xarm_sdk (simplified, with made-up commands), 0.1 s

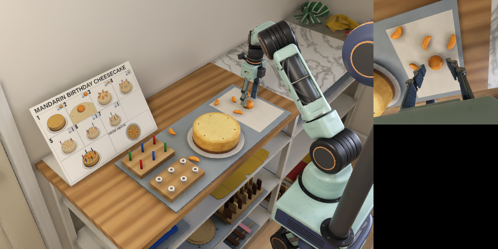R 513 -306 53, 0 0 -100, 0 -100 0, 66. Base. Camera -165 855 1016, 51 -57 -65, -74 -67 1
arm.set_servo_cartesian([512.6, -306.1, 53.4, -179.9, 0.1, 0.1])
arm.set_gripper_position(407)
base.move(0.0, 0.0, 0.0)

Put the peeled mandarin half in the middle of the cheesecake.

arm.set_servo_cartesian([511.9, -306.8, 36.4, -180.0, 0.0, 0.0])
base.move(-0.2, 0.1, 0.0)
